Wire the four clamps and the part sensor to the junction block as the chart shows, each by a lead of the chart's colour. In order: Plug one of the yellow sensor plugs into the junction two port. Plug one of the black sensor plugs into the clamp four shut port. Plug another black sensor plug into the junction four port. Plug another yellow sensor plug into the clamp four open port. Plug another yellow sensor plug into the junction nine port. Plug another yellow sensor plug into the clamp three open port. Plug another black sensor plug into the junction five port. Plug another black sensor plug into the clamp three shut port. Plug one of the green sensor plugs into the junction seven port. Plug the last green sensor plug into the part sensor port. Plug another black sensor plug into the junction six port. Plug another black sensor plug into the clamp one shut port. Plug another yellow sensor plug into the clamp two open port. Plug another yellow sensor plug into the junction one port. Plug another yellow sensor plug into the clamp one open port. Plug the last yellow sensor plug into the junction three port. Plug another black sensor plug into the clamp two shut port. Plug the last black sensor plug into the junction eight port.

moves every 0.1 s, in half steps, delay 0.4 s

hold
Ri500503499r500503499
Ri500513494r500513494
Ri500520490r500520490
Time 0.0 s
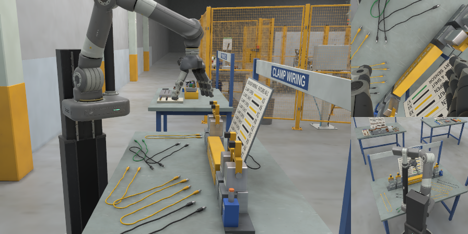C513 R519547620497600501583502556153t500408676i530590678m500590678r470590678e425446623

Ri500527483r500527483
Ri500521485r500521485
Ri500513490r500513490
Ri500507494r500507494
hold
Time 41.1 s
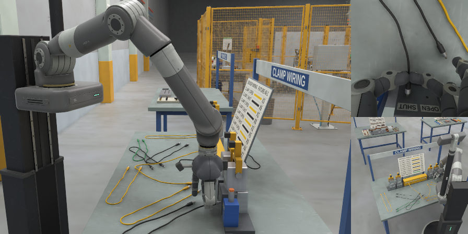C513 R525620499499600499494501600000t500487659i530595676m500508661r470595676e462477500

R508490503
R512492503t500515490i500499501r500499500
R516494502
R518494501
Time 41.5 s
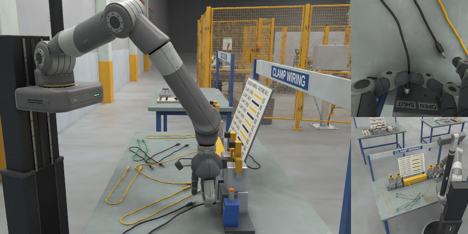C513 R525619499500600499494501600000t500487659i530595676m500508661r470595676e462475500

R520492502
R520492502
R516492502
R516492502
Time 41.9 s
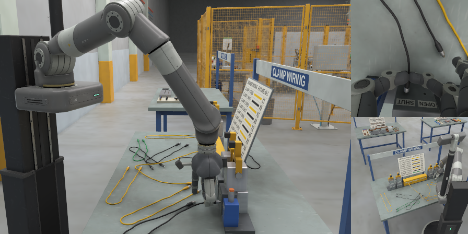C513 R526619499500600499493501600000t500487659i530594676m500508661r470594676e462476500

R512494502
R508494503
R503494503
R501496502
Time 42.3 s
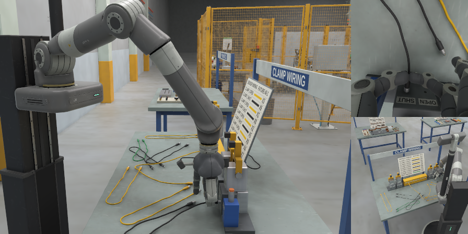C513 R527618499500600499494501600000t500487659i530594677m500508661r470594676e462476501

R499496503
hold
hold
R500500500500500500500
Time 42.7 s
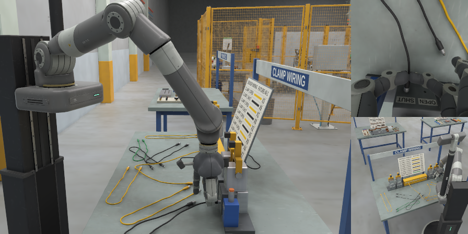C513 R527618500501600499493501600000t500487659i530594677m500508661r470594676e462476501

hold
hold
R498498501
R500500500500500500500
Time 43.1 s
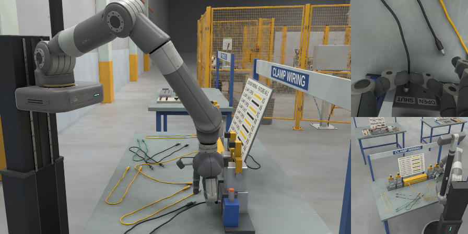C513 R527618500501600499493501600000t500487659i530594677m500508661r470594676e462476501

hold
hold
hold
hold
Rt500514491i500503499m500480486r500503499
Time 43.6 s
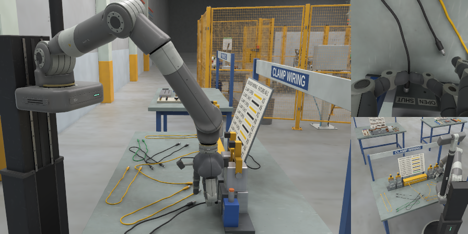C513 R527619500500600499493501600000t500487659i530594677m500508661r470594676e462476501

Rt500507494i500514493m500490492r500514494
Rt500498498i500521487m500502497r500519490
Rt500494499i500521486m500508499r500521487
Ri500516489m500509500r500515489
Rt500495500i500510492m500507501r500511491
Rt500498500i500506495m500502501
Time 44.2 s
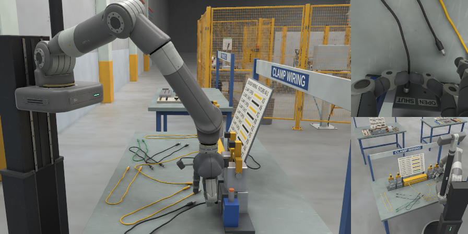C513 R527619500500600499493501600000t500487659i530607670m500509660r470607670e462476501

hold
Rr500505496
hold
Rt500501500r500502498
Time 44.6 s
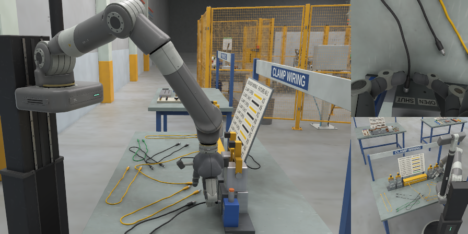C513 R527619500500600499493501600012t500481658i530623658m500517660r470621660e462476501

hold
R496492502499498498500
R490476502499494498500
R484464503499484498500
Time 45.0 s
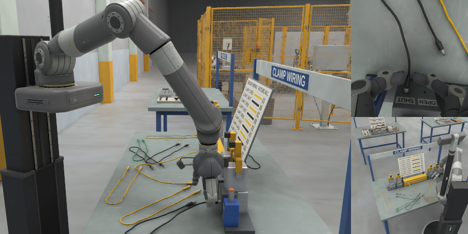C513 R527619500500600499493501600012t500481658i530625657m500516661r470625657e462476501

R480464509500466500500
R476472515501450502500t500494500m500506500
R475484522500438504500
R474492526499434503500
